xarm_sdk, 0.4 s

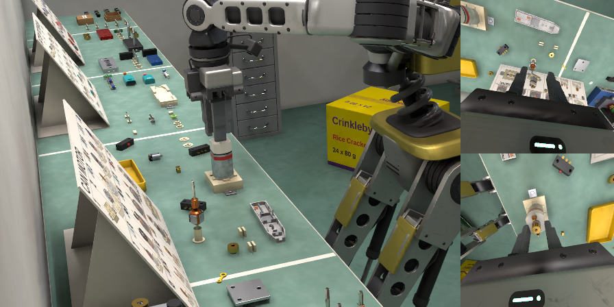R 413 -11 130, 0 0 -100, 100 -1 0, 30. L 474 218 212, 0 0 -100, 1 100 0, 40. Base. Camera 761 1381 642, -24 -90 -37, -96 28 -8
right.set_servo_cartesian([413.0, -11.4, 130.3, -180.0, 0.3, 89.3])
right.set_gripper_position(231)
left.set_servo_cartesian([473.9, 217.9, 211.8, 180.0, 0.2, 179.2])
left.set_gripper_position(309)
base.move(0.0, 0.0, 0.0)

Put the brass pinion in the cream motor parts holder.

right.set_servo_cartesian([412.1, -12.0, 130.2, -180.1, 0.2, 89.3])
right.set_gripper_position(200)
left.set_servo_cartesian([473.8, 217.7, 212.0, 180.0, 0.2, 179.2])
